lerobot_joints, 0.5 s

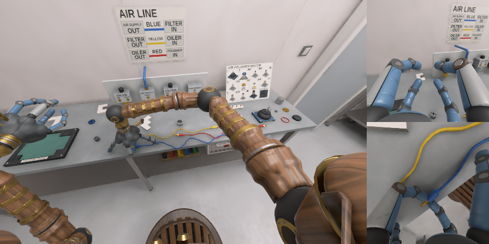R joints -1 84 -96 90 84 -84 -90, 560 217 13, 0 0 -100, -100 -3 0, 11, tips 0 -15 161, 139 0 163, 0 15 161, -139 0 163. L joints 70 19 -24 134 62 -72 114, 632 500 311, 98 -17 -6, -8 -71 70, 53, tips 0 36 179, 36 0 179, 0 -36 179, -37 0 179. Torso joints 303. Base. Camera 115 -10 668, 68 -12 -73, -17 -99 0
{"right_j1.pos": -0.5, "right_j2.pos": 84.0, "right_j3.pos": -96.4, "right_j4.pos": 89.9, "right_j5.pos": 83.9, "right_j6.pos": -83.6, "right_j7.pos": -90.5, "right_grip.pos": 5, "right_thumb_x.pos": 0.0, "right_thumb_y.pos": -15.1, "right_thumb_z.pos": 161.5, "right_index_x.pos": 139.4, "right_index_y.pos": -0.1, "right_index_z.pos": 163.0, "right_middle_x.pos": 0.0, "right_middle_y.pos": 15.0, "right_middle_z.pos": 160.7, "right_ring_x.pos": -139.4, "right_ring_y.pos": -0.1, "right_ring_z.pos": 163.0, "left_j1.pos": 70.4, "left_j2.pos": 19.2, "left_j3.pos": -24.3, "left_j4.pos": 134.0, "left_j5.pos": 62.0, "left_j6.pos": -71.9, "left_j7.pos": 113.9, "left_grip.pos": 27, "left_thumb_x.pos": 0.0, "left_thumb_y.pos": 36.3, "left_thumb_z.pos": 178.8, "left_index_x.pos": 36.3, "left_index_y.pos": 0.0, "left_index_z.pos": 178.8, "left_middle_x.pos": 0.0, "left_middle_y.pos": -36.4, "left_middle_z.pos": 178.7, "left_ring_x.pos": -36.8, "left_ring_y.pos": 0.0, "left_ring_z.pos": 179.1, "t1.pos": 302.9, "forward.pos": 0.0, "left.pos": 0.0, "turn_left.pos": 0.0}

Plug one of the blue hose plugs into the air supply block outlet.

{"right_j1.pos": 2.4, "right_j2.pos": 90.2, "right_j3.pos": -90.8, "right_j4.pos": 94.6, "right_j5.pos": 89.7, "right_j6.pos": -89.1, "right_j7.pos": -81.9, "right_grip.pos": 0, "right_thumb_x.pos": 0.0, "right_thumb_y.pos": 1.0, "right_thumb_z.pos": 149.4, "right_index_x.pos": 124.5, "right_index_y.pos": -0.1, "right_index_z.pos": 172.6, "right_middle_x.pos": 0.0, "right_middle_y.pos": -7.6, "right_middle_z.pos": 142.3, "right_ring_x.pos": -124.5, "right_ring_y.pos": -0.1, "right_ring_z.pos": 172.7, "left_j1.pos": 70.1, "left_j2.pos": 17.9, "left_j3.pos": -25.6, "left_j4.pos": 135.1, "left_j5.pos": 63.5, "left_j6.pos": -72.3, "left_j7.pos": 113.0, "left_grip.pos": 27, "left_thumb_x.pos": 0.0, "left_thumb_y.pos": 37.1, "left_thumb_z.pos": 178.5, "left_index_x.pos": 36.6, "left_index_y.pos": 0.0, "left_index_z.pos": 178.9, "left_middle_x.pos": 0.0, "left_middle_y.pos": -36.5, "left_middle_z.pos": 178.4, "left_ring_x.pos": -36.5, "left_ring_y.pos": 0.0, "left_ring_z.pos": 178.4, "t1.pos": 308.3, "forward.pos": 0.0, "left.pos": 0.1, "turn_left.pos": 0.0}
